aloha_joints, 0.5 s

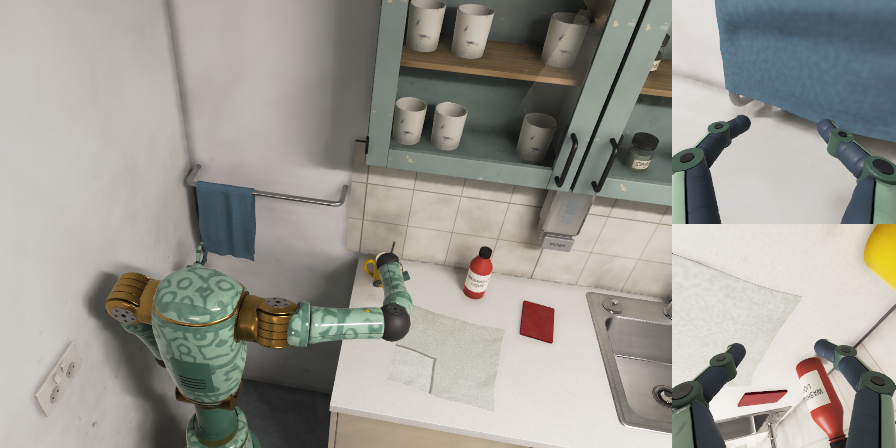R joints 65 76 -74 89 61 -66 2, 414 -453 130, 33 -30 -90, 92 33 22, 41, tips 0 -29 97, 0 23 97. L joints 8 -8 14 79 -26 35 20, 480 188 124, 89 3 45, 45 0 -89, 40, tips 0 26 96, 0 -25 97. Torso joints 511. Camera -732 -383 1307, 77 9 -64, 16 -99 5
[0.141, -0.137, 0.247, 1.376, -0.451, 0.611, 0.343, 0.48, 0.000, 0.026, 0.096, 0.000, -0.025, 0.097, 1.138, 1.334, -1.299, 1.551, 1.059, -1.145, 0.040, 0.50, 0.000, -0.029, 0.097, 0.000, 0.023, 0.097, 0.511]

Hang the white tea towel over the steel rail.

[0.141, -0.137, 0.247, 1.378, -0.451, 0.610, 0.344, 0.49, 0.000, 0.026, 0.096, 0.000, -0.026, 0.097, 1.150, 1.339, -1.352, 1.297, 1.448, -1.266, 0.047, 0.48, 0.000, -0.025, 0.097, 0.000, 0.026, 0.097, 0.510]
